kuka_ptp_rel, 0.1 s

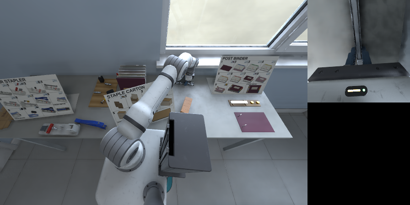R joints 119 73 52 0 55 -116, -291 -627 19, 0 0 -100, -6 -100 0, 16. Torso joints 556. Base. Head -85 58. Camera -71 81 793, 5 -53 -85, -100 -9 0

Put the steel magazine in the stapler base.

PTP_REL {A1 0.11, A2 -0.96, A3 0.79, A4 0.00, A5 0.17, A6 -0.11}
GRIP(0.4)
